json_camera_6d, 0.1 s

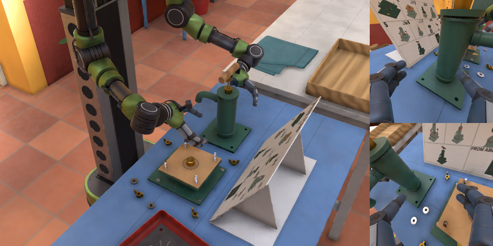R 50 17 1288, 75 39 54, 5 78 -62, 100, tips 0 -59 145, 12 58 147, -12 58 147. L 203 -80 1448, -1 85 -53, -100 4 7, 100, tips 0 59 145, 12 -57 147, -12 -58 147. Base. Camera 1737, -1 -76 -64
{"right": {"position": [0.050, 0.017, 1.288], "rotation": [0.659, -0.493, -0.568, 0.045, 0.780, -0.625], "gripper": 0.100, "thumb": [0.000, -0.059, 0.145], "index": [0.012, 0.058, 0.147], "middle": [-0.012, 0.058, 0.147]}, "left": {"position": [0.203, -0.080, 1.448], "rotation": [-0.080, -0.532, -0.843, -0.997, 0.035, 0.073], "gripper": 0.100, "thumb": [0.000, 0.059, 0.145], "index": [0.012, -0.057, 0.147], "middle": [-0.012, -0.058, 0.147]}, "base": [0.000, 0.000, 0.000]}

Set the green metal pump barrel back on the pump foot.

{"right": {"position": [0.061, 0.000, 1.306], "rotation": [0.539, -0.628, -0.561, 0.188, 0.739, -0.647], "gripper": 0.100, "thumb": [0.000, -0.059, 0.145], "index": [0.012, 0.058, 0.147], "middle": [-0.012, 0.058, 0.147]}, "left": {"position": [0.184, -0.079, 1.455], "rotation": [-0.052, -0.547, -0.836, -0.999, 0.021, 0.048], "gripper": 0.100, "thumb": [0.000, 0.059, 0.145], "index": [0.012, -0.057, 0.146], "middle": [-0.012, -0.058, 0.147]}, "base": [0.000, 0.000, 0.000]}
